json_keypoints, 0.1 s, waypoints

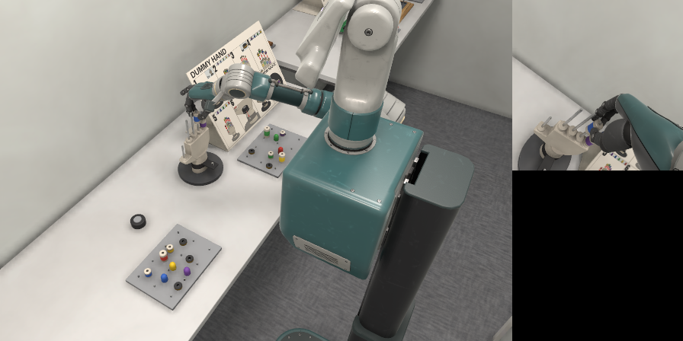R 582 -284 986, 21 -5 -98, 98 -2 21, 12, tips 16 43 122, 23 71 127, 3 70 127, -16 134 108, -36 121 89. Base. Camera -84 523 1809, 35 -60 -71, -86 -50 0
{"arm": {"points": [556.2, -277.6, 1102.9, 565.9, -283.8, 982.4, 597.4, -284.5, 989.3], "thumb": [16.4, 43.1, 121.7], "index": [22.8, 70.8, 127.1], "middle": [2.9, 69.9, 126.6], "ring": [-15.7, 133.9, 108.1], "little": [-35.9, 120.5, 88.9]}, "base": [0.0, 0.0, 0.000]}

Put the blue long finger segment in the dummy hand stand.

{"arm": {"points": [555.5, -278.5, 1076.7, 571.3, -284.9, 957.5, 590.9, -285.4, 961.8], "thumb": [16.5, 46.7, 120.3], "index": [22.5, 68.9, 126.8], "middle": [3.3, 67.4, 125.8], "ring": [-16.2, 134.1, 108.1], "little": [-35.1, 119.2, 90.3]}, "base": [-0.7, -0.4, -0.001]}
